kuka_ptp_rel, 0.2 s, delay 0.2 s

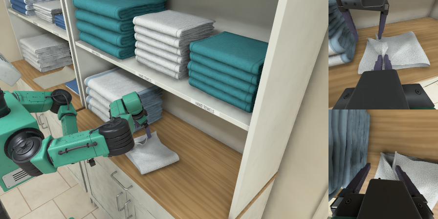R joints 108 42 -115 106 85 -57 69, 558 -106 63, 34 16 -92, 0 -98 -18, 76. L joints 75 2 -117 107 3 -92 113, 450 -137 44, 89 -18 -42, -19 -98 0, 6. Torso joints 678. Camera -37 -865 810, 58 60 -55, 72 -69 0

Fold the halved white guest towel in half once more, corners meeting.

R: PTP_REL {A1 1.06, A2 0.90, A3 0.71, A4 1.29, A5 -1.01, A6 -0.34, A7 0.79}
L: PTP_REL {A1 0.00, A2 -0.03, A3 0.01, A4 -0.05, A5 0.02, A6 0.03, A7 -0.01}
L: GRIP(6.5)
